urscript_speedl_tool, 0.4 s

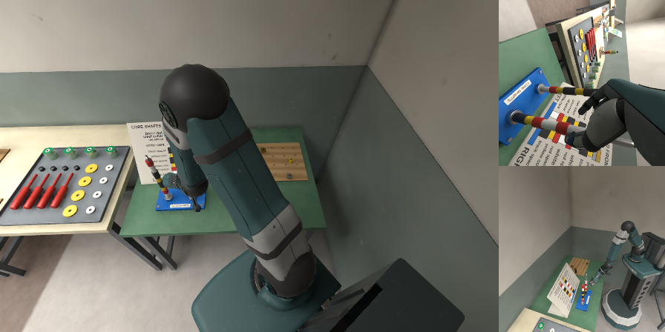R -256 704 490, 6 77 64, -100 0 10, 23, tips 15 20 125, 15 74 125, 7 44 70. Base. Head -36 52. Camera 1645, 0 78 62, 100 0 0

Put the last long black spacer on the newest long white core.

speedl(in_tool([0.048, -0.172, 0.067, 0.18, -0.01, 0.21]), a=5)
rq_move(190)
set_thumb([0.000, 0.000, 0.000])
set_index([0.000, -0.002, 0.000])
set_middle([-0.001, 0.000, 0.008])
set_base([0.000, 0.000, 0.000])
set_head([0.00, 0.00])
